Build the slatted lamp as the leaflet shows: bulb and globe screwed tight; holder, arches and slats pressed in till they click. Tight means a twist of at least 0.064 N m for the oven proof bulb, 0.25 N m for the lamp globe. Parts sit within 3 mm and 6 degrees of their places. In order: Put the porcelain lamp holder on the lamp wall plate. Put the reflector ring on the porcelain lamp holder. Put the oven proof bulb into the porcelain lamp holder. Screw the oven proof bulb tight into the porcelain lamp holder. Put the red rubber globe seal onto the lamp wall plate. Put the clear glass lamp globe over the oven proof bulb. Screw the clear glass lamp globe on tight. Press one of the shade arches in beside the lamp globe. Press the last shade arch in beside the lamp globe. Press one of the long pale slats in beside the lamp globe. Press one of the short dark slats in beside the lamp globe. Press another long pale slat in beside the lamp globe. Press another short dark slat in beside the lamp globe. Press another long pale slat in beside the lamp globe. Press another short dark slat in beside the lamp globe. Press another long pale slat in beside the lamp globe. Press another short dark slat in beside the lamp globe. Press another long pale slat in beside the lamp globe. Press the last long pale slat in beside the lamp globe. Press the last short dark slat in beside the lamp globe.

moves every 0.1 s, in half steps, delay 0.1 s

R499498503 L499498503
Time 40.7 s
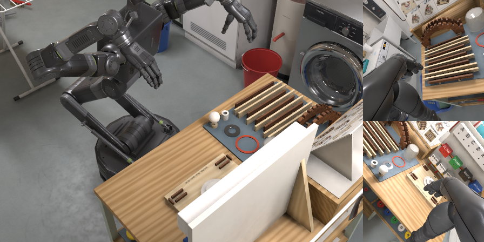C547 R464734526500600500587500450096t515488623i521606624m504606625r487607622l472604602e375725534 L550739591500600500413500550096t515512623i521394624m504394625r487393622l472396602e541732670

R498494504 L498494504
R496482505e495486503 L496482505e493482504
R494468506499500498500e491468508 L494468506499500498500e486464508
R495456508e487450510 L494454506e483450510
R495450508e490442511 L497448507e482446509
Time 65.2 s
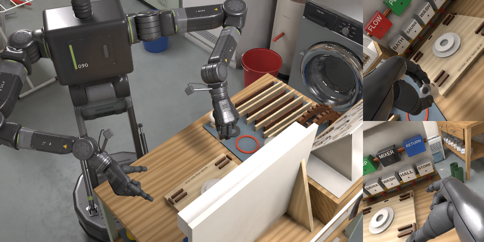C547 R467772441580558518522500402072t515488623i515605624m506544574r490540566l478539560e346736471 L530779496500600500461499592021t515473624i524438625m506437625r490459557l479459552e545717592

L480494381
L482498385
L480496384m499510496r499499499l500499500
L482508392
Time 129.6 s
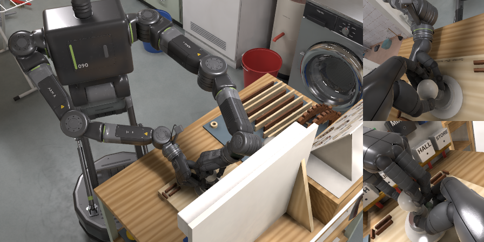C547 R517796460588545485483500401012t516528624i516566625m507545563r490543556l478542550e402765499 L518785459500600499595500468038t517480624i524427625m507428625r490457556l478458551e521729522

L494502501502534499500
hold
L495500503502502499500t496489498
hold
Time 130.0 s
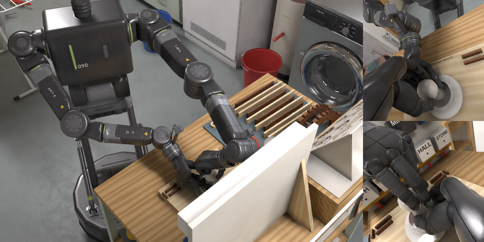C547 R517796460588545485483500401012t516528624i516566625m507545563r490543556l478542550e402765499 L518785459500600499586500449038t517480624i524427625m507428625r490457556l478458551e509728512

hold
Lt498491498i500505499
Rt498519494 Lt500497500i500502500m500501500
Lt500501500i500499500m500499500
L493500500502498499500t500501500
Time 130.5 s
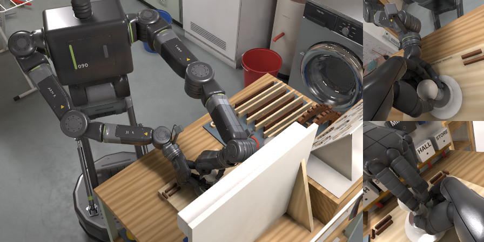C547 R517796460588545485483500401012t516528624i516566625m507545563r490543556l478542550e402765499 L518785459500600500586500449039t516481624i524427625m507427625r490457556l478458551e509728513

L493502500502486499500t500501500i499498500m500498500
L494500501502470499500t500502500i500498500m500497500e546500533
L498498504500446500500t500504500i500495500m500495500r500500501l500500501
L499498505501422502500t499506500i500494500m500494500r500502503l500502504
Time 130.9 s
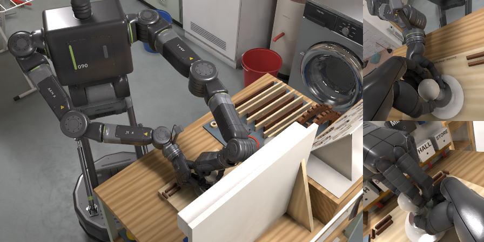C547 R517796460588545485483500401012t516528624i516566625m507545563r490543556l478542550e402765499 L517786458501600500592499461045t516484625i524424625m507424625r490457556l478458551e513728515

L499496503499400503500r500502506l500501503e598502602
L498496501498384501500t500502500r500500504l501502505
L498494501498378501500m499499500r500500503l501500503
L498496501498380501500t500499500r500500502l500500503e564486611
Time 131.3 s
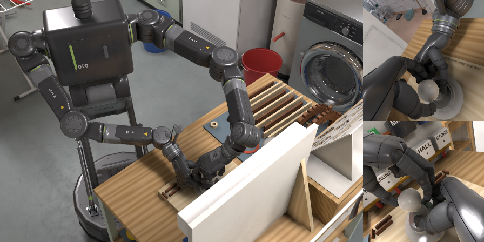C547 R517796460588545485483500401012t516528624i516566625m507545563r490543556l478542550e401765499 L518786458501600501596499527055t515489625i524419625m507419625r490459561l478460556e531728534

L498496501499390503500r500500502l500500502
L498498501498406501500r500500502e529470564
L498498501498416501500r500500502l501500501
L497498499498422501500l501500501
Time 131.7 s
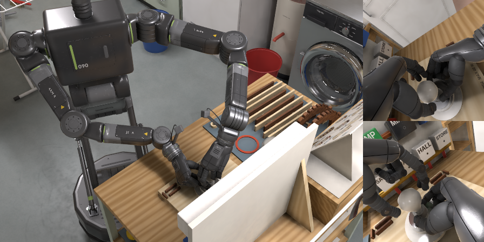C547 R517796460588545485483500401012t516528624i516566625m507545563r490543556l478542550e401765499 L518786458500600501556499583054t515488625i524419625m506419625r490459564l478460558e541724551

L497498499498424501500r500501501e508472521
L498498501500428500500r500501501l500501501
L498498501500426500500e500476500
L501498502500422500500
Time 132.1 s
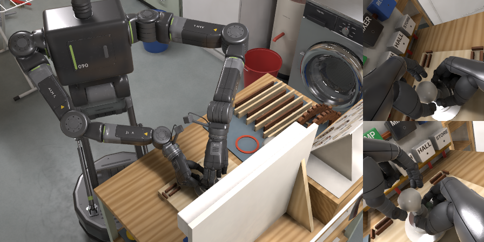C547 R517796460588545485483500401012t516528624i516566625m507545563r490543556l478542550e401765499 L519786458500600501509499600054t515488625i524419625m506419625r490460566l478461559e542719555

L500496500500418500500
L500498500500410500500
L500498500499394498500e477502442
L501498502499382498500
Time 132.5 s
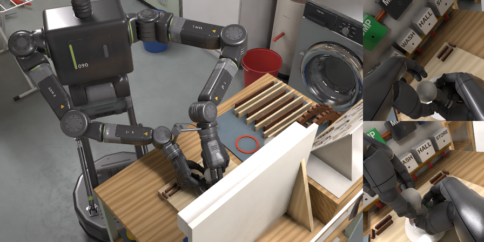C547 R517796460588545485483500401012t516528624i516566625m507545563r490543556l478542550e402765499 L519786459499600500453499588054t515488625i524419625m506419625r490460566l478461560e541718552

L500496500501376497500e452504408
L499496503502374499500
L497498502502372499500e435510403
L498500504503372501500
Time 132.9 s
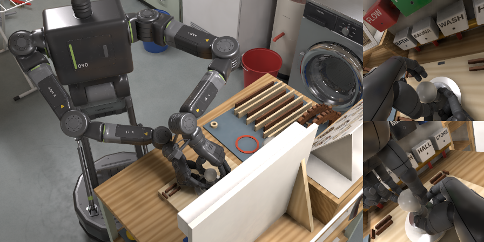C547 R517796460588545485483500401012t516528624i516566625m507545563r490543556l478542550e402765499 L520785459500600499403500525054t515488625i524419625m506419625r490460566l478461560e533719536

L498498504503374501500
L496496505503372501500e426500430
L494500506503374501500e420482429
R498502504 L494494501502382499500e421476438
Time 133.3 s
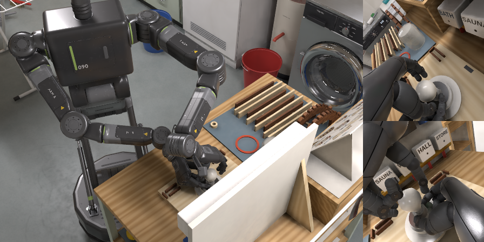C547 R517796460588545485483500401012t516528624i516566625m507545563r490543556l478542550e402766499 L519786460500600500418500443054t515488625i524419625m506419625r490460566l478461560e520722520

R498504504 L495498503500404500500e439492453
L496494500500436500500
L499494503500468500500
R498504504
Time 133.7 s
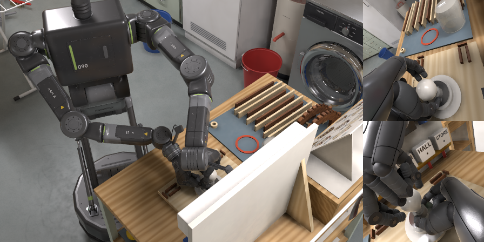C547 R517796460588545485483500402012t516528624i516566625m507545563r490543556l478542550e402765499 L518785460500600500463500407054t515488625i524419625m506419625r490460566l478461560e508719511

L499498503
hold
Lt500498500i500502500m500501500
L498496501t500495500i500505500m500505500
hold
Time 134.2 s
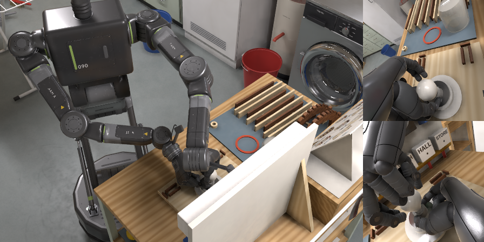C547 R517796460588545485483500402012t516528624i516566625m507545563r490543556l478542550e402765499 L518785460500600500465500406052t515487625i524420625m506419625r490460566l478461560e507720510

Lt500495500i500505500m500505500
L497496502t500496500i500505500m500504500
Lt500496500i500505500m500504500
Lt500496500i500499500m500505500
Lt500498500i500501500m500501500
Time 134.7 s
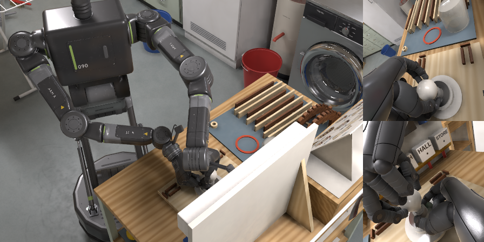C547 R517796460588545485483500402012t516528624i516566625m507545563r490543556l478542550e402765499 L518785460500600500465500406041t515482625i524426626m506426625r490460566l478461560e507720510

L498500501t500494499i499504499m500502499r500500499l501500499
L499500503499510498500t500492498i499506499r500500497l501500497
L499500503499526498500m500503499
L501500502500552500500t500492498i500506499m500504499r500500497l501500497e525478518
L501500502500574500500t500491499r500500497l501499497
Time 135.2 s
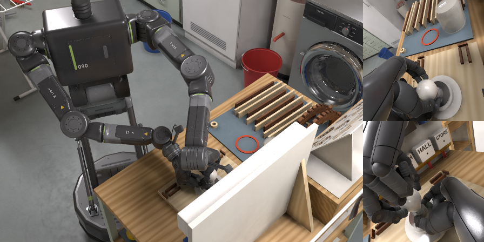C547 R517796460588545485483500402012t516528624i516566625m507545563r490543556l478542550e402765499 L519785460501600500458500409039t515481624i523426625m506426625r490460563l479461557e509719511

L503500501500596500500
Re499502503 L502500499498612501500t502489498m500504499r500500497l500500498e554458547
L502498499500624500500t503487498m500505499l500500498
L500498500500626500500r500499497l500500498
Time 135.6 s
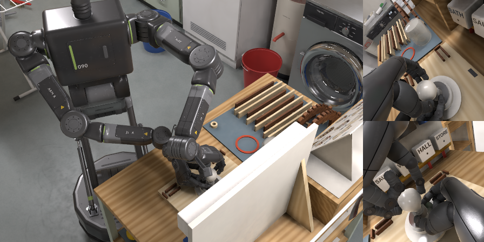C547 R517796460588545485483500402012t516528624i516566625m507545563r490543556l478542550e402765499 L519786460500600499413500450039t513481624i524428625m506427625r490460560l479460554e517712518

L500498500500626500500l500499498e562472573
L499500498498626501500m500504499
Rt500519494i503479493 L497500499498626501500
L497500499498626501500t502487498r500499499l500499499
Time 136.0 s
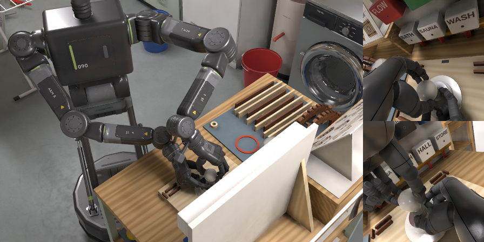C547 R517796460588545485483500402012t516529624i516566625m507545563r490543556l478542550e402765499 L519786459499600500405499532039t515481624i524428625m506428625r490459557l479460552e529706532

L499500498500620500500
L498500497498608501500
L498500497498598501500i499505499r499499499
L499500498498582501500
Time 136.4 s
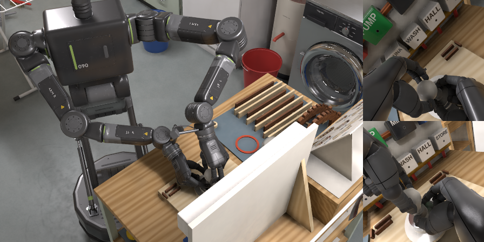C547 R516797460588545485483500402012t516529624i517566625m507545563r490543556l478542550e402765499 L519786459499600501458499591038t515481624i524428625m505428625r490458556l478459551e539708548

R499504503 L499500498498570501500
L499500498498564501500
L499500498498562501500e509536511
L499500498498564501500e507560508
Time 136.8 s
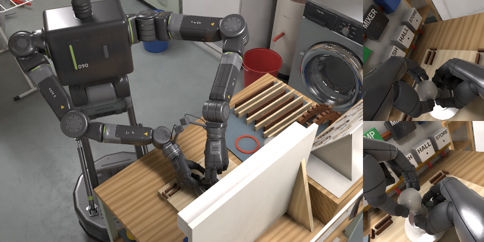C547 R516797460588545485483500402012t516529624i517566625m507545563r490543556l478542550e402765499 L519786459500600501508499600038t515481624i524428625m505428625r490458556l478459551e541709553

L499500498499568503500e504570502
L497500499501568502500e496568486
L496500498501578502500e486572469
L497500499501594502500
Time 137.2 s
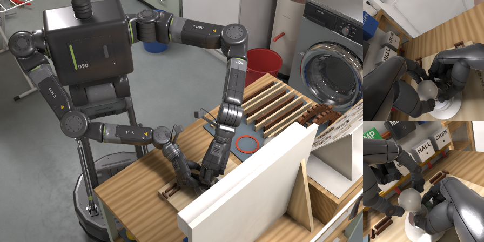C547 R517797460588545485483500402012t517529624i517566625m507545563r490543556l478542550e402765499 L519786459501600501551499586038t516481624i524428625m506428625r490458556l478459551e542720553

L496500500501606502500
L496500500501604502500
L496500500502592503500t498487498r500499500
L496498500502576503500
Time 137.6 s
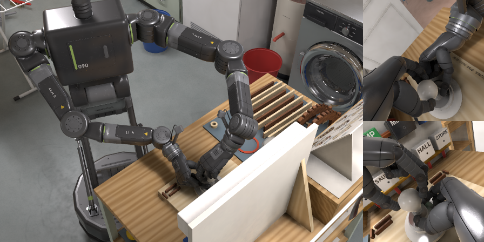C547 R517797460588545485483500402012t517529624i517566625m507545563r490543556l478542550e401765499 L518786459501600500593499537038t517481624i524428625m506428625r490458556l478459551e535729540

L497498502501562502500
L497500502501550502500
L497500502503542501500
L495500503502534499500t497489498
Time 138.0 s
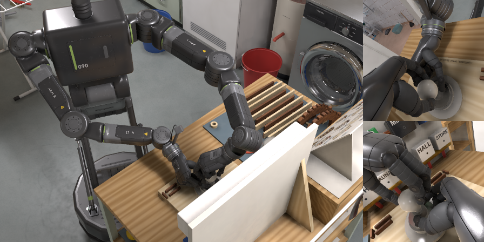C547 R517797460588545485483500402012t517529624i517566625m507545563r490543556l478542550e402765499 L518786459500600500600500493038t517480624i524427625m505428625r490457556l478459551e526729528

L495500503502524499500
L495498503501514502500
Lt495488498m501503500
L496500500
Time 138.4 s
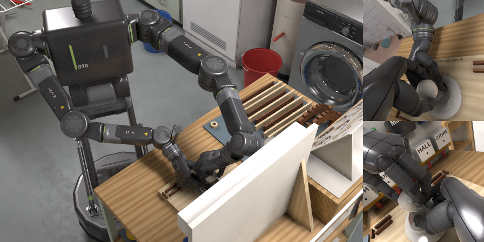C547 R517797460588545485483500402012t517529624i517566625m507545563r490543556l478542550e402765499 L518786459501600500597499476038t518480624i524427625m505428625r490457556l478459551e521729522

hold
hold
L498498501500500500500
hold
hold
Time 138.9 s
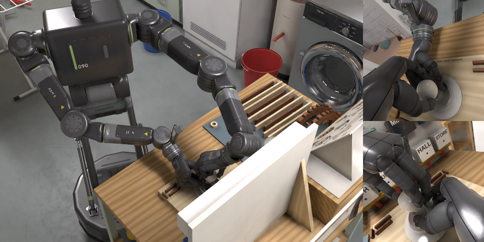C547 R517797460588545484482500402012t517529624i517566625m507545563r490543556l478542550e402765499 L518786459500600500597500475038t517480625i524427625m506427625r490457556l478459551e521729522

hold
L498498501t495489498m501504499
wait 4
Lt498494499i500503500m500503499
Lt500499500i500501500m500501500
Lt500501500i500499500m500499500
Lt500502500i500499500m500498500
Lt500502500i500498500m500497500
Lt500503500i500497500m500497500
Lt500507500i500492500m500493500r500501502l500501501
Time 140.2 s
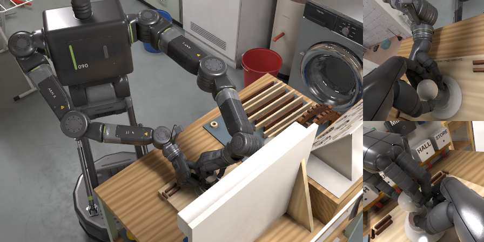C547 R517797460588545484482500402012t517529624i517566625m507545563r490543556l478542550e402765499 L518786459500600500597500475043t516482625i524425625m507424625r490457556l478459551e520729521

Lt499507500m500493500r500500504l501502505
Lr500501503l500501504
Lr500502506l500501503
Ll500500502
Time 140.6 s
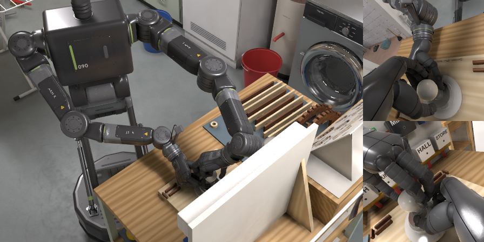C547 R517797460588545484482500402012t517529624i517566625m507545563r490543556l478542550e402765499 L518786459500600500597500475057t515489625i524417625m507417625r490458560l478460555e520729521

Lr500500503
Lr500500502l501500502
Lr500500502
Ll500500502
Ll500500502
L497484502
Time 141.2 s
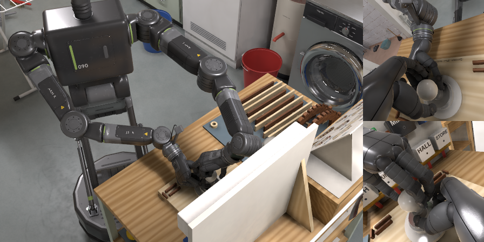C547 R517797460588545484482500402012t517529624i517566625m507545563r490543556l478542550e402765499 L518786459500600500597500475058t515490625i524417625m507417625r490459565l478461558e521729522

L494456501
L504444514500488500500
L528458544499466498500
L551486574499444498500
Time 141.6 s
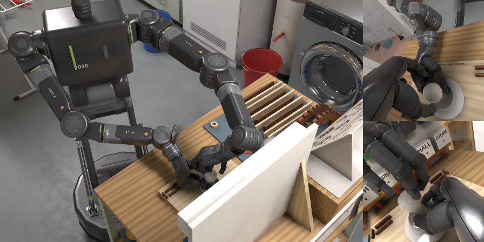C547 R516797460588545485483500402012t517529624i517566625m507545563r490543556l478542550e402765499 L519778460500600500598500480058t515490625i524417625m507417625r490459566l478461559e523727524

L560506590498434501500e592504650
L560518590498430501500
L560524585498430501500
L560526585497430499500
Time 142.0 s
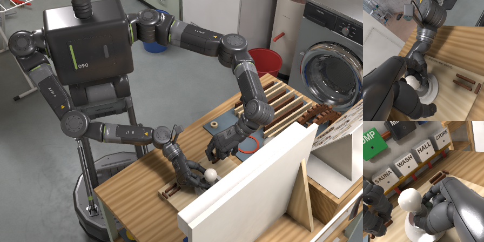C547 R517797460588545484482500402012t517529624i517566625m507545563r490543556l478542550e402765499 L531780477501600500597499524058t515490625i524417625m507417625r490459566l478461559e540727551

L562524584496430500500
L562522584496430500500
L563524586498428501500
L560528585498430501500
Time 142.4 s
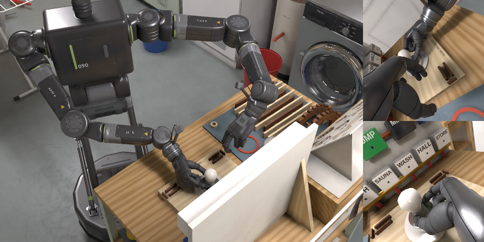C547 R517797460588545484483500402012t517529624i517566625m507545563r490543556l478542550e402765499 L544785493502600498575500566058t515490625i524417625m507417625r490459566l478461559e546725578

L560538585497432499500
L552548576497444499500
L534556549499464498500
L515552521
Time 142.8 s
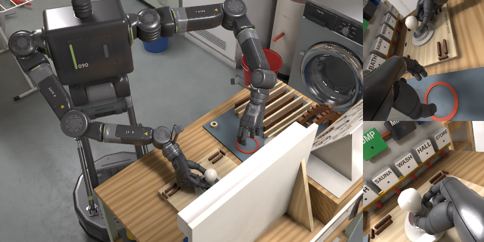C547 R516797460588545484482500402012t517529624i517566625m507545563r490543556l478542550e401765499 L555794509502600498541501591058t515490625i524417625m507417625r490459566l478461559e544720599

R498504501 L502532503500496500500
hold
hold
hold
Li499499500
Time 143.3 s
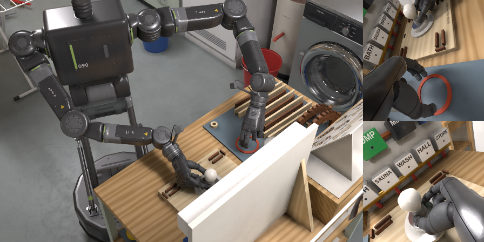C547 R516797460588545484483500402012t517529624i517566625m507545563r490543556l478542550e401765499 L556799510503600498537501593058t515490625i524417625m507417625r490459566l478461559e544720600

Lt500504500i499494501m500497500r500501503
Lt500512501i499486501m499490501r500503518l501503511
Lt500518499i498484500m498483500r498482546l500495533
Lt500517498i498487499m498481500r497450552l496466547
Lt500511498i498491498r498438533l491438531
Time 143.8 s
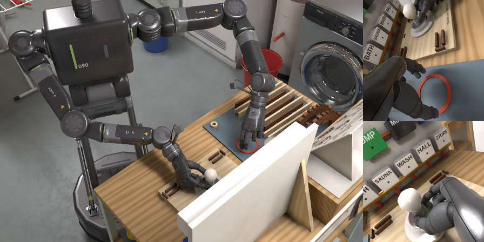C547 R516797460588545484483500402012t517529624i517566625m507545563r490543556l478542550e401765499 L556799510503600498537501593081t515501625i523403626m506407626r490461589l480464574e544720600

hold
Lr501481499l499471495
Lr500490498l501488495
L498502501t500492501i500505501m500504499r500502499l501502501
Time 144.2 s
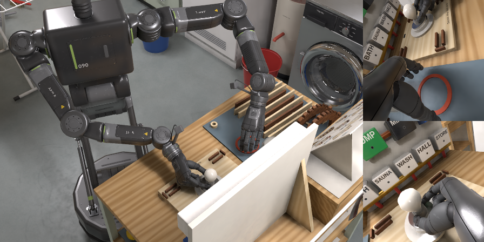C547 R516797460588545484483500402012t517529624i517566625m507545563r490543556l478542550e401765499 L556799510503600498537501593096t515512623i521395624m504394626r488400623l471402606e544720600

L498512501t500491501i500510501m500510499r500503499l500503501
L497522502t500492501i500507501m499511500r500505500l500502501
L496528500t500495500i500505500m499506500r500505500l500499500
L497524499t500493501m500501500l500502501
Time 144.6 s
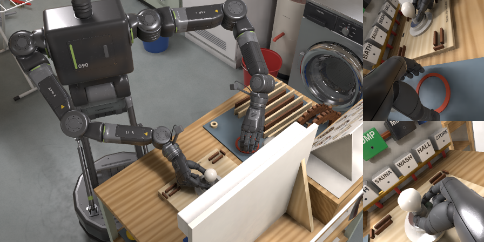C547 R516797460588545484483500402012t517529624i517566625m507545563r490543556l478542550e401765499 L556802510503600498537501593085t515503624i521403626m504403625r488401621l472402605e544720599

L497514499t500499500i501500500m500501500r500501500l500498499
Li500501500r500501500l500502501
Li500501500
Li500502500l500502501
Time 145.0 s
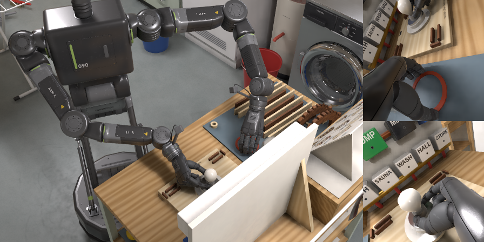C547 R516797460588545484483500402012t517529624i517566625m507545563r490543556l478542550e401765499 L556805510503600498537501593081t515501624i521405625m504406625r488405621l472403606e544721598

R499506503 Lt500498500m500502500r500502500
Lt500493500i500507500m500507500r500507500l500505502
R499504503 Lt500489500i500511500m500511500r500511500l500510503
Lt501490501i500505501m500503500r500505500l500505502
Lt501479500i500508501m500506500r500502500l500502501
Lt502470497i500512500m500507499
